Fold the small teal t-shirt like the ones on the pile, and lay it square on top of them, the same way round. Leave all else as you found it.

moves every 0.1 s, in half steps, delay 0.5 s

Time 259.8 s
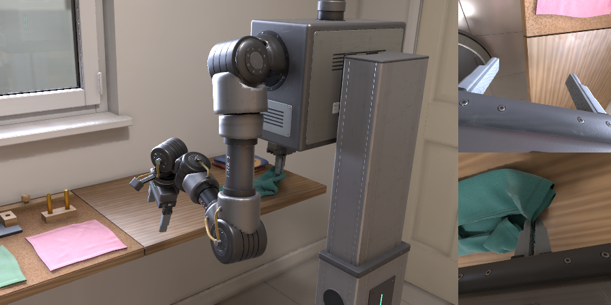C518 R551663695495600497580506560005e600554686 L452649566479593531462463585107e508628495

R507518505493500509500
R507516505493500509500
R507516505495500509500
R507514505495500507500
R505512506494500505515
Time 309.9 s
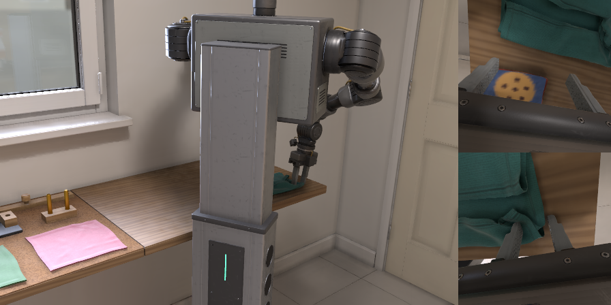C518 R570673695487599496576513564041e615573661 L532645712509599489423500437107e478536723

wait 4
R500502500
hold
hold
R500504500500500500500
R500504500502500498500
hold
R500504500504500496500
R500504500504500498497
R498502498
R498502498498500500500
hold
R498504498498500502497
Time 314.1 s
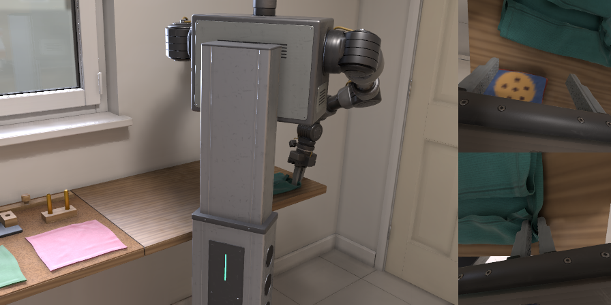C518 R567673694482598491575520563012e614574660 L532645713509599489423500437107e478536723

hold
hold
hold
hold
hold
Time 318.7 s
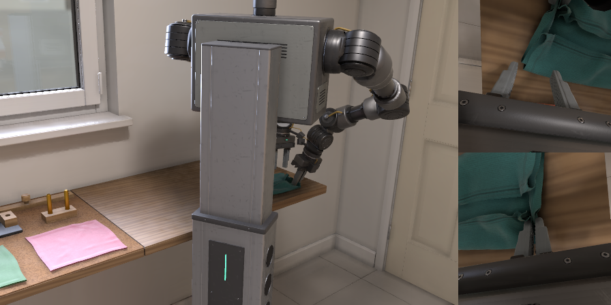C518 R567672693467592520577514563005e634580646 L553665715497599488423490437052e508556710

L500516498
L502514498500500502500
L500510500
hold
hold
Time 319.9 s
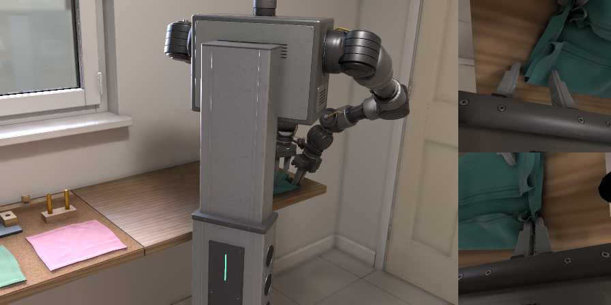C518 R566672693467592520577514563005e634580646 L554673714494599488424488437045e514565704

hold
L500502500
L500504498
L500504498
L500504500
L500504500
R500502500
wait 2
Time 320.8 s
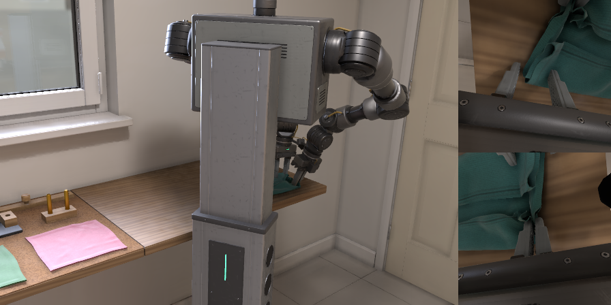C518 R566673693467592520577514563005e634580646 L554673714494599488424488437045e514565704

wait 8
L500504500502500498500
L500506500504500496500
L500504500503500494500
L500504500502500496497
L498502498
hold
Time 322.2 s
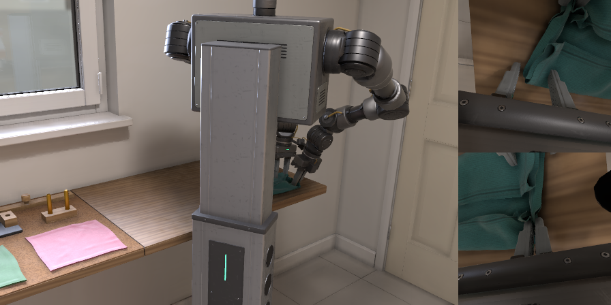C518 R566673693467592520577514563005e634580646 L554673714494599489424488436045e514565704

L496502496498500502497
hold
L496504496498502502497
hold
L496504496498500502497
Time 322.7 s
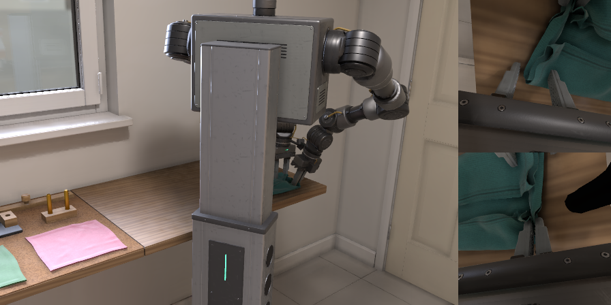C518 R566673693467592520577514563005e634580646 L554674714498600491423492436042e510565706

hold
L496504496496500502497
L493504495
L493502495496500504497
L493504495
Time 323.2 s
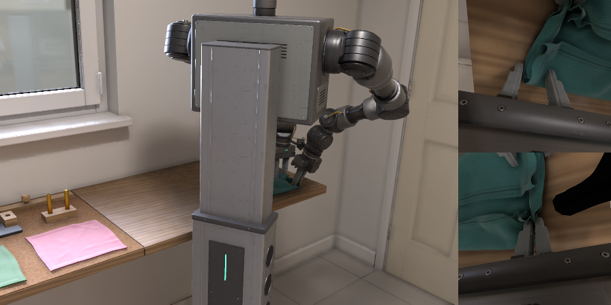C518 R566673693467592520577514563005e634580646 L554674714496599490423491437036e511565706

L496504496496500504497
L496504496496500504500
L496502496496500504497
L493504495495500507500
L493502495495500507497
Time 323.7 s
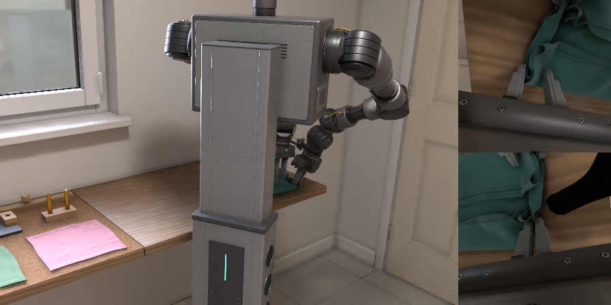C518 R566673693467592520577514563005e634580646 L553674713495599488423489437028e511565706

L496502496494500505500
L498504496496500502497
L498504498
hold
hold
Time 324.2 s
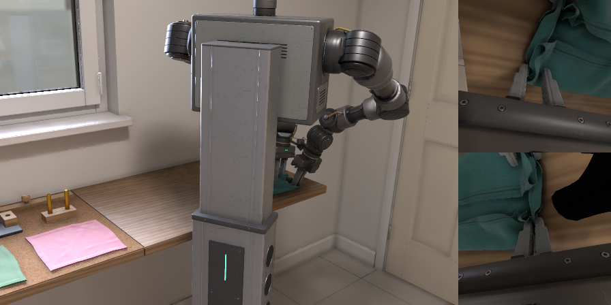C518 R566673693467592520577514563005e634580646 L552673713492599486424485437023e514566704

L498504498500500502497
L496504496
L496502496500500500497
hold
L496502496498500500497
L496502496
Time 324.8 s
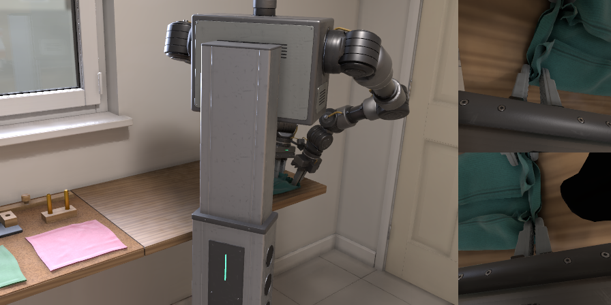C518 R566673693467592520577514563005e634580646 L552673712490598484424482437017e515566703

L496502498500500500497
L496502498
hold
hold
R500500500 L500500500
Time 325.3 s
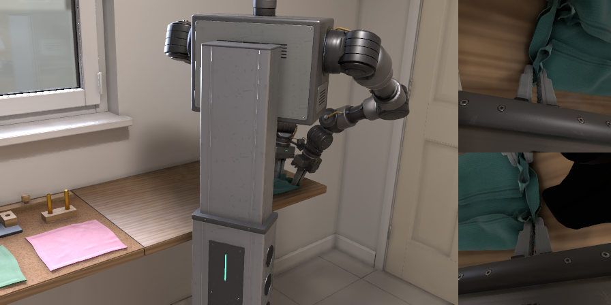C518 R566673693467592520577514563005e634580646 L551674712489598484424481437009e515566703

hold
hold
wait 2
L500500502500500500507
R500500500502500502500
hold
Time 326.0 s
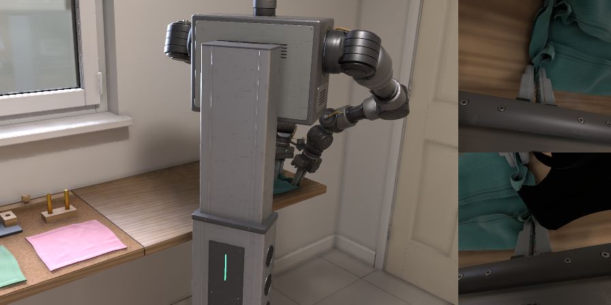C518 R566673693467592520577514563005e634580646 L550673711489598484424481438006e514566704

L500502500502498500500
L500500498
R500496500 L498496498502500498500
R500492500502498498500 L498490498
R498488500 L498488498500500498500
R496488498 L498486498500500498500
R496488498500500498500 L498488498
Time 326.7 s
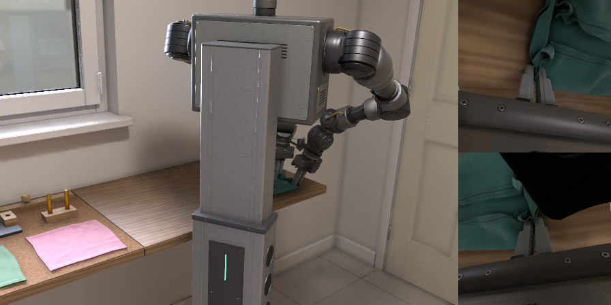C518 R566672693466592521576514563005e635580646 L550673711489598484425482437006e514566704

R496488498 L498488498502500498500
R496488498502500498500 L498488496
R496488496 L496486496500500496500
R498490496500500498500 L496488498
R498490496500500498500 L496490498500500498500
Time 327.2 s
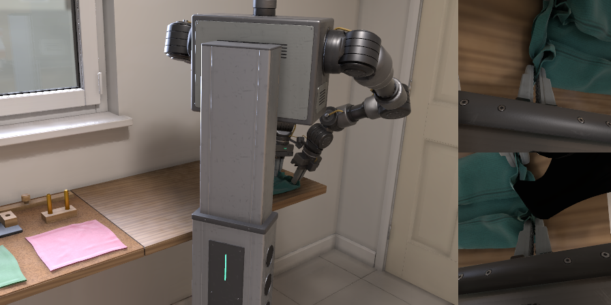C518 R566670692467592521576513564005e635579646 L550671711491598485424483437006e511564706

R496490496 L498490496502500498500
R496488496502500498500 L496488496
R496488496 L496488496
R496488496500500498500 L494488497500500498500
R496490496500500498500 L496490498
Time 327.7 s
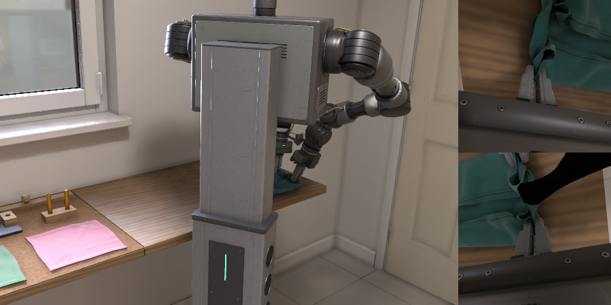C518 R565668692469593522576511564005e635578647 L549668710493599485424485437006e507561709

R496490498 L496490496500500496500
R496490496502500498500 L498490496
R496490496 L497488494502500498500
R498494496500500498500 L498492496
hold
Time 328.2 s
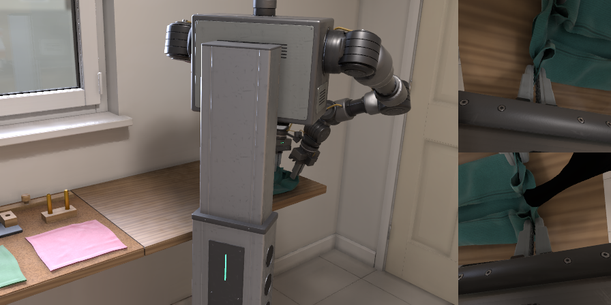C518 R564665691470593522577509564005e635577648 L548665709494599486424487437006e504559711

R500500500
hold
hold
R496494496500500498500 L496494498500498498500
R493486495502500496500 L494490497
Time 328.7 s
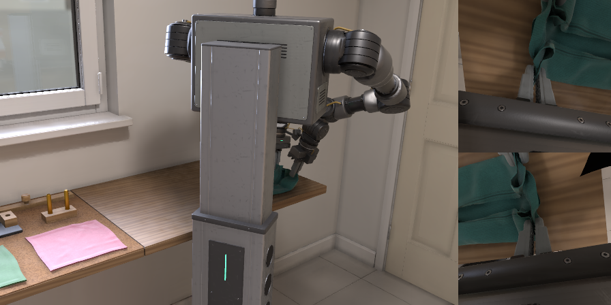C518 R563663690472593523577508564005e635575648 L547663709496599487423489437006e501557713

R491482493 L489484495500500496500
R489480491502500496500 L489482491502500496500
R489480491 L487480491502500496500
R485478492502498496500 L489480489502500496500
R487478491502500496500 L485478492502500496500
R487478487502500496500e488482517 L485476490502500496500
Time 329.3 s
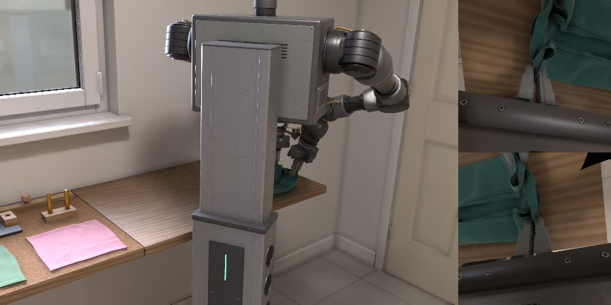C518 R563662690473594523577507564005e634575649 L547662709497599487424489436006e500557714

R484476486502500496500 L483476490502500496500
R482474484501500494500 L484476486500500496500
R480474482499500494500 L482476486501500494500
R478476482499500494500 L482478484501500494500
R478478482501500494500 L478480484501500494500
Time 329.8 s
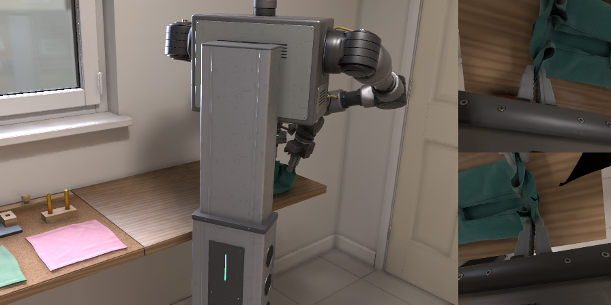C518 R560656688476594524577503564005e633572652 L544657706501599488423493436006e493553717

R480478482 L478480482502500496500e469480509
R482480482502500496500 L476480482502500496500
R482480482501500494500 L478480482502500496500
R480484480501500494500 L478482482501500494500
R476486482501500494500 L478484480501500494500
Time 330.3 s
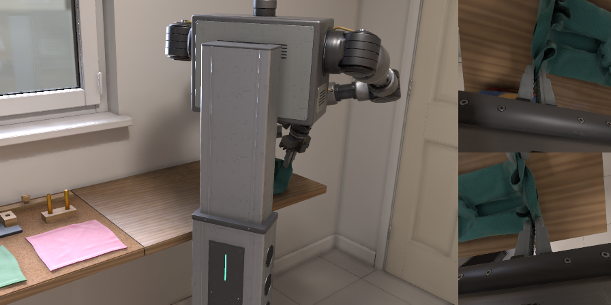C518 R556650684480595525577500564005e628568657 L540651703505599490423497436006e485550720

R476486484502500496500e462482520 L478486480
R476486484502500496500e462472524 L480486482502500496500
R480488484502500496500e458470523 L480488484502500496500
R480490482502500496500e458476521 L480490486502500496500
R480490484502500496500e460474520 L480492486502500498500
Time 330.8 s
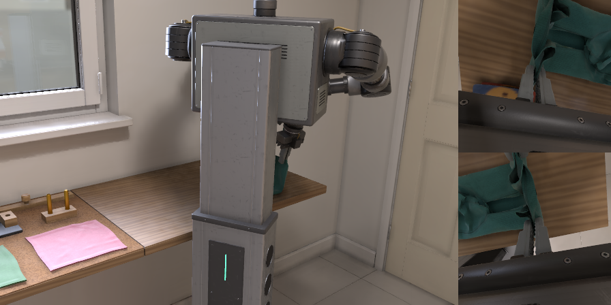C518 R551645679484595526577496564005e621565661 L534647699509599491423502436006e478547722

R480494484502500498500e460476516 L481494488504500498500
R482496486502500498500e461478514 L483496488
R485498488502500498500e467480514 L487498489502500498500
L493498491
hold
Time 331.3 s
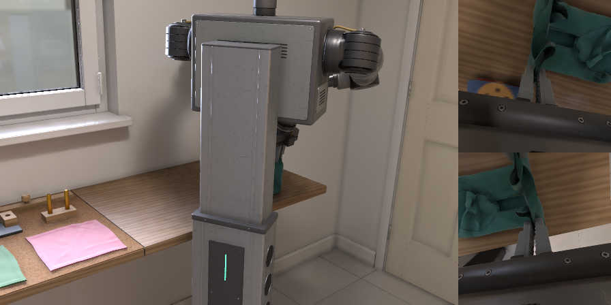C518 R545642675487595528577492564005e612560667 L529643695513599492423505436006e471545723

L500500500
hold
hold
hold
hold
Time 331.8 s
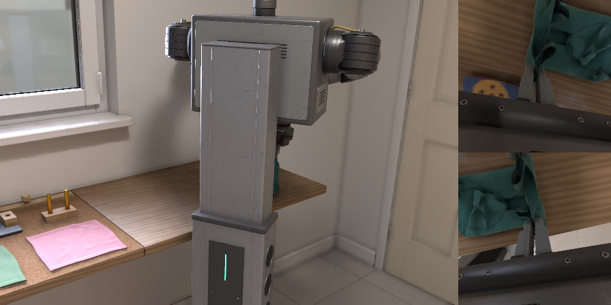C518 R541641672489595529577489563005e603555670 L525642692515599494424508436006e468545723

R500500502 L500500502 B499500500
R502500504 L502500504 B498500500
R505500506 L505500508 B496500500
R505498508 L505498510 B495500501
R505498512 L505498512 B494500501
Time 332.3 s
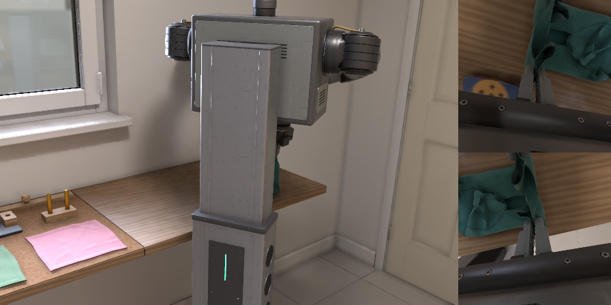C518 R541642672489595529577489563005e603555670 L525642692515599494424508436006e468545723

R505498513 L505498513 B493500501
R506500517 L506500517 B492500501
R508500519 L508500519 B491500501
R510500521 L510500521 B489500501
R510500521 L512498521 B488500501
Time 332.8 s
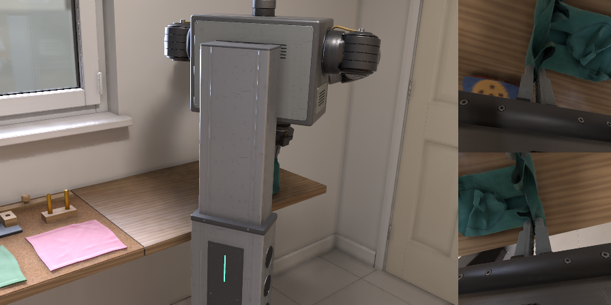C518 R541641672489595529577489563005e604555668 L525642692515599494424508436006e467545722

R511498523 L513498523 B488500501
R511498525 L513498527 B487500501
R513500529 L511500529 B486500501
R513500531 L513500531 B485500502
R513500529 L513500529502502500500 B484500502
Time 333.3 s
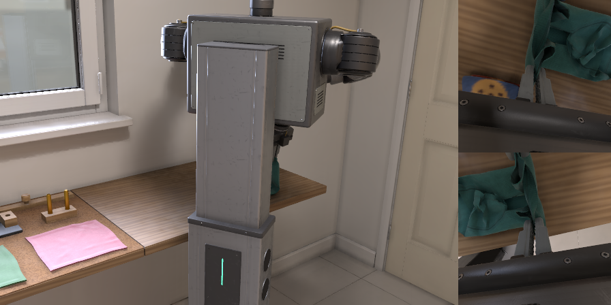C518 R541642673489595529576489564005e605554664 L525643692515599494424508436006e465545717

R513498531e512488499 L513500531 B484500502
R516500533 L516500533 B484500501
R516500535502502500500 L516500535 B484500502
R518500534 L518500534 B483500502
R516498533 L516498535e516490500 B483500502
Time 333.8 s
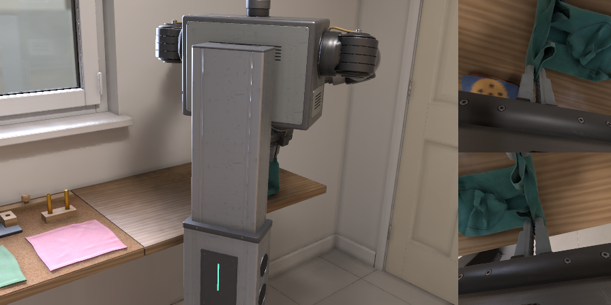C518 R541642673489595529576489564005e606554657 L525643692515599494424508435006e463544710

R516498533 L516498533 B483500501
R516500533 L516498533 B483500501
R516500535 L516500533 B483500502
R514500533 L516500535 B483500502
R514500533 L516500533500502498500 B484500502
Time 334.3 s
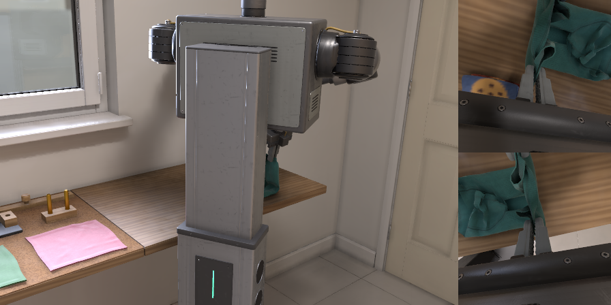C518 R541642673489595529576489564005e605552648 L524643692515599495424508436006e461544702

R515500531 L516500533 B484500501
R516500533500502500500 L515500531 B484500501
R515498529 L513500531 B485500501
R513498527e496490502 L513498529 B486500502
R513500527 L513500527 B487500502
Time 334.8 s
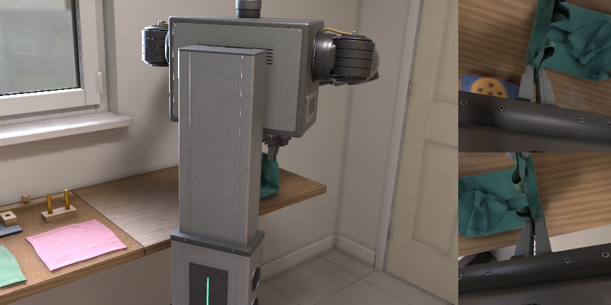C518 R540642673489595529576489564005e603552640 L524643692515599495424508435006e461543693

R511500527 L511500525 B488500501
R511500525 L511502525 B488500501
R510500521 L513500523 B489500501
R510498519 L510498519 B490500501
R510498517 L508498517 B491500501
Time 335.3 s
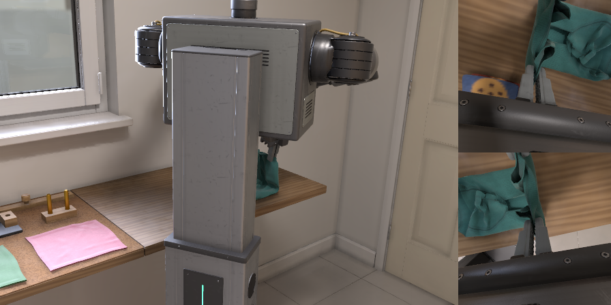C518 R540641673489595529576489564005e601551632 L524642692516599495424508435006e461543684

R508500515 L508500515 B492500501
R505500513500502500500 L507502511500502500500 B494500500
R507500509 L507500509 B495500500
R507500507 L505500510 B496500500
R505500506 L503500506
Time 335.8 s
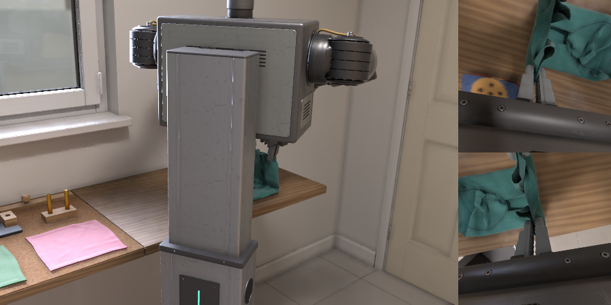C518 R540641673489595529576489564005e598550627 L524642692516599495424509435006e463543677

L502500502 B499500500
hold
hold
hold
R495498494 L495496494
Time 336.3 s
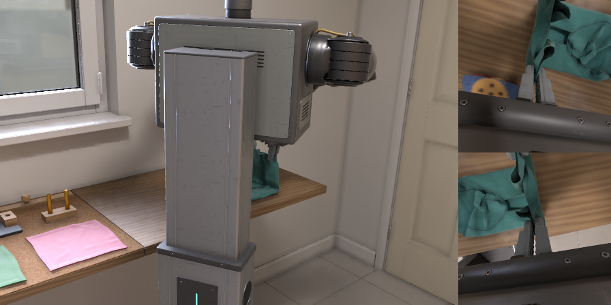C518 R541641673489595529576489564005e597550624 L524642693516599495424508436006e464543674

R493498489502502498500 L489494489502502500500
R489496487 L485492488502502498500
R487498487502500498500 L483494488
R482498486502500498500 L482496486502500496500
R480500484502500496500 L482498486504500496500
R478500482504500496500 L480500484
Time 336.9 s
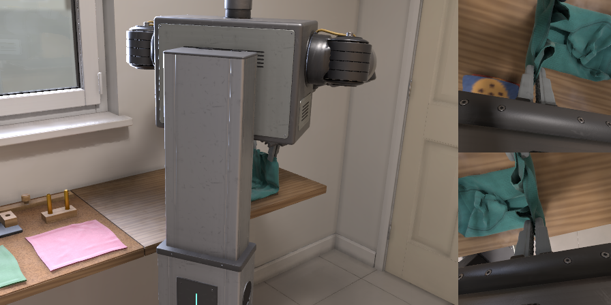C518 R541641673489595529576489564005e596550624 L524642692516599495424508436006e464543673

R476500482 L478500484502500498500
R476502480502500498500 L476502482504500496500
R478504480502500496500 L476502482504500496500
R478506478504500496500 L476506480504500496500
R476508478504500496500 L476508480504500496500
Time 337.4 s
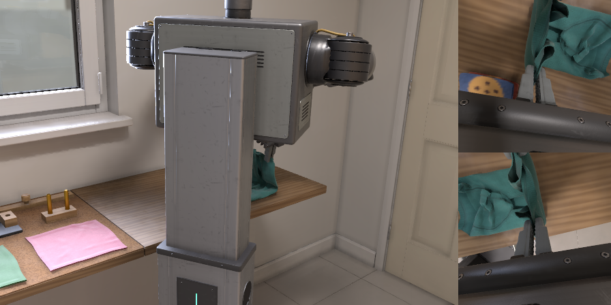C518 R537641669491595531576487563005e594550625 L520641689518598497424512436006e457542675

R474510481504500496500 L474510479504500496500
R472510481504500496500 L474510479504500496500
R472510481504500496500 L476512478504500496500
R472512481504500496500e462508504 L474516479504500496500
R474516481504500496500e464508504 L474518481504500496500
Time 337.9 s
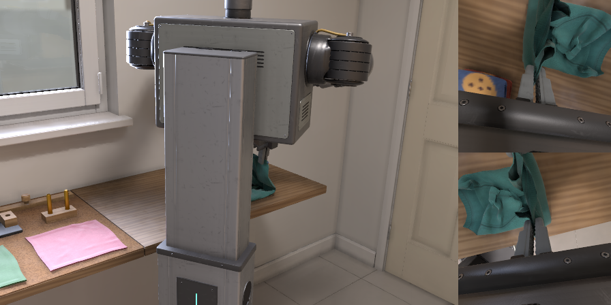C518 R531642665494594533576483563005e589552626 L515642685521598499424516437006e448543675

R476520480504500496500 L474518481504500496500
R478522478504500496500 L476518482504500496500
R480520480504500496500 L480520480504500496500
R482522482504500496500 L480524482504500496500e473512495
R482524484504500496500 L480524482505500493500e473514493
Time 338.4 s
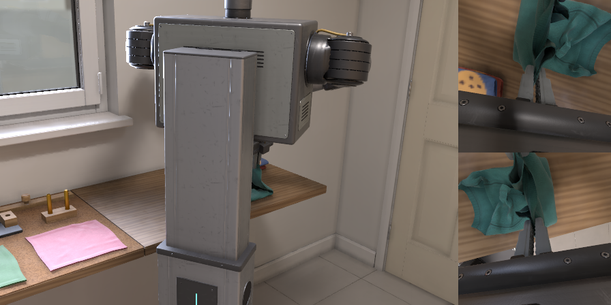C518 R524644660498593536575478562005e581554627 L508645680524597502425520437006e439546675

R482524486504500496500 L480522486e475516493
R482524486504500496500 L482522486504500496500
R483524488504500496500 L485524488504500496500
R485522490504500496500 L485526490504500496500
R487524489504500496500 L487526487504500496500
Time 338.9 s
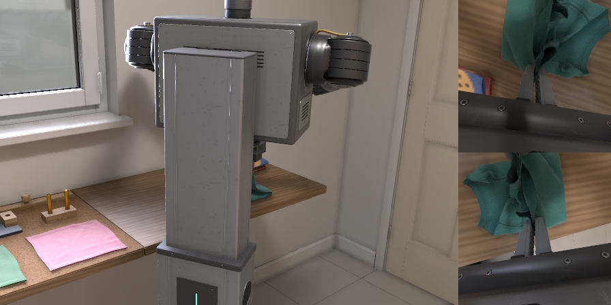C518 R519650655501592538574474562005e573558627 L502650675528596505426525438006e431550674

R487526489504500496500e481530490 L489524489504500496500
R489526491504500498500e487534487 L489522491504500496500
R491524493504500498500e491534487 L491522495504500496500
R493522495504500498500e493530487 L493520495504500496500
R495522494504500496500e493530487 L495520494
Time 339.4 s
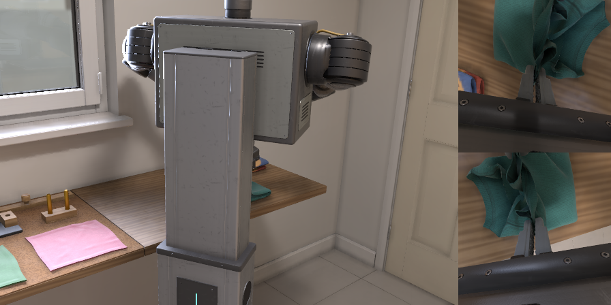C518 R514656652504591541573469561005e566564626 L498656672532594508427530439006e425554671

R495520494e495528487 L495518494504500498500
R495520494502500498500e497528486 L495518494504500498500
R498516496502500498500e499524488 L496516496
R500514496e499522490 L498514498502500498500
Re499514494 L500508500
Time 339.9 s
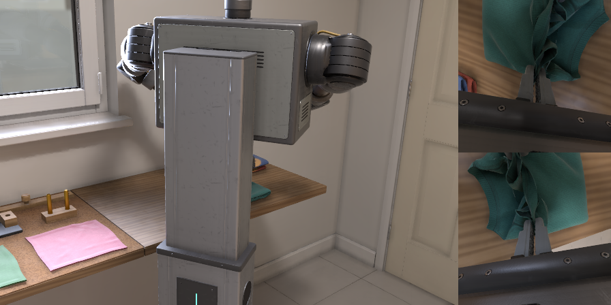C518 R512662650507590544572466560005e562571623 L496662670535593511428534440006e421559669

hold
R500500500
hold
hold
R500500500 L498500498
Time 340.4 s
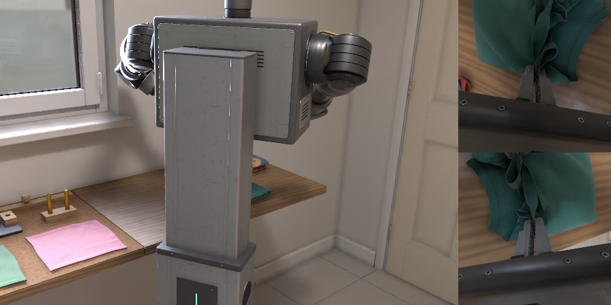C518 R511666649509589545571463559005e561578620 L495666669537592513428537441006e419563668

R498500498 L496500498498500500500
R498502496498500502500 L496502498
R495502494 L498502498498500502500
R498504496496500504500 L498504496
R496504496496500504500 L498504496498500502500
R498504498496500504500 L496504496
R496502496 L496502498498500502500
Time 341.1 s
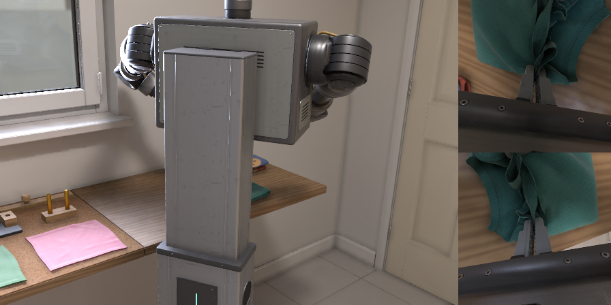C518 R511667649509589545572463559005e561579619 L494667669537592513429537441006e419563667

R498502498498498502500 L494502497
R498502498498500502500
R500500500498500502500
R500500498 L500500500
hold
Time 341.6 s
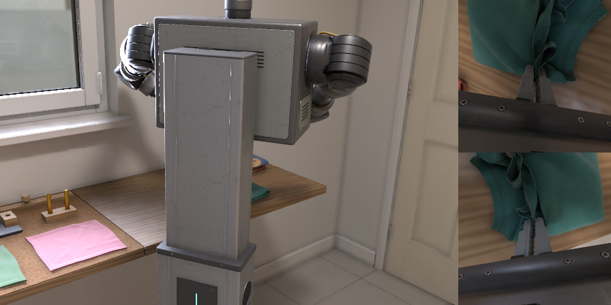C518 R510668648506590543573467560005e563579619 L493668668536593512428535440006e419564667

hold
hold
R500498500498500502505 L500498500494500505515
R500498498496502504509 L498498498489500511508
R500498498493502509500 L498496498487500513500
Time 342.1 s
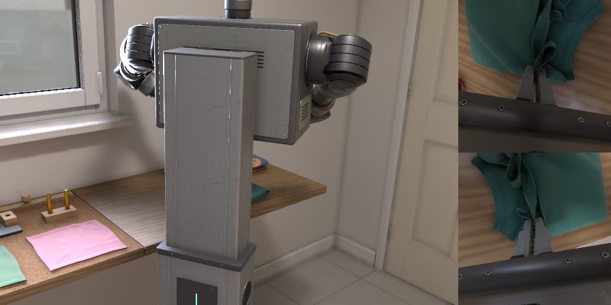C518 R509668648504591541573469561005e564579619 L493668668535593511428534440006e419564667

R500500496491500511508 L498498498489500513508
R498498496491500513500 L498500496489500513500
R495500494489500513504 L496500496489500513508
R494500497489500511500 L496500496491502513500
R494500497491500511504 L496500496491500513504
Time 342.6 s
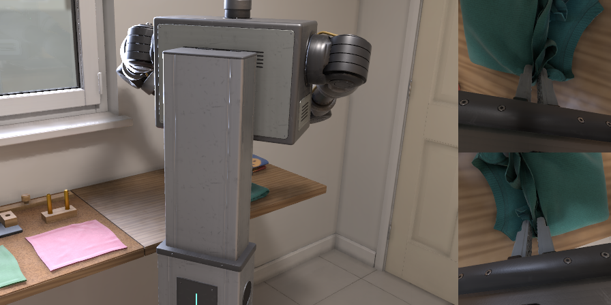C518 R509668648503592540574471561014e565579619 L492668668531595507426529438017e421563668

R496498496491500511500 L498500496491500511500
R496498496491500511504 L496498496491500511505
R496498496493500511500 L496498496493500509500
R496500496493500509504 L496500496493500509504
R495500494493500507500 L496502496493500509500
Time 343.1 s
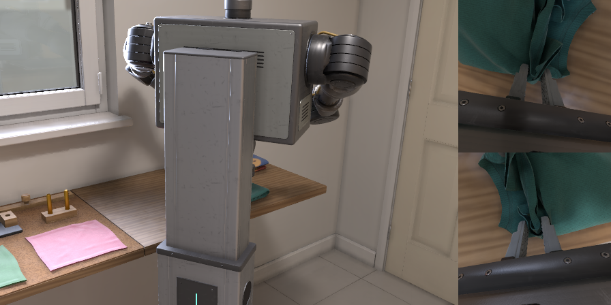C518 R508668647493594532576484563027e571579619 L491668667521598498424515437026e428560671

R496500496495498507500 L498500496495500507500
hold
L498500498
hold
hold
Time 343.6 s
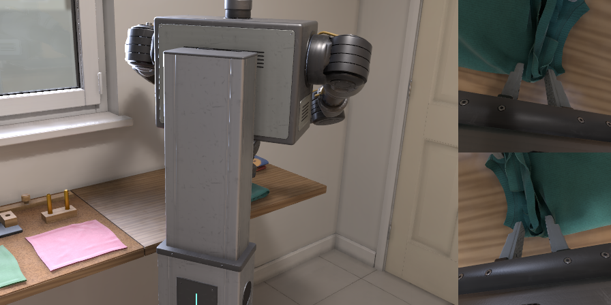C518 R507668646485596526577495563034e575579619 L490668666512599492423504436035e434559672

hold
hold
R498498498498502500500 L500496498498500502500
R498496496 L498494498
R495494494498500502500 L498494498
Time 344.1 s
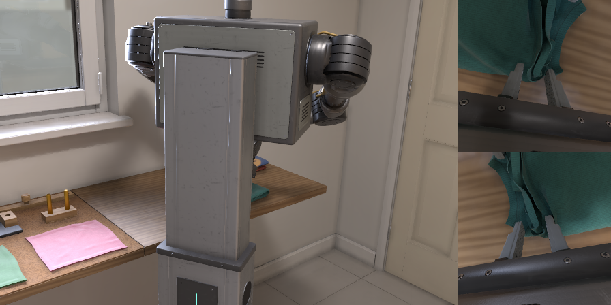C518 R507668646483596524577498564034e576580618 L490668666510599490423502436035e435559672

R495494494498500502500e500492504 L496496496498500502500
R495496494498500502500 L495496494
R493500495 L493498493
R493502493 L493500493
R491500493 L491500493
R491500493 L493500493
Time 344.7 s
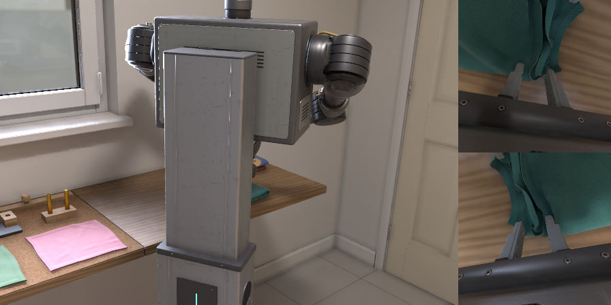C518 R506667645482596523577499563034e576580618 L490667665509599489423500436035e436559672

R493500495 L493500493
R493500495 L493500493
R493500495 L493500495
R493500493 L493500495
R493500493 L493500493
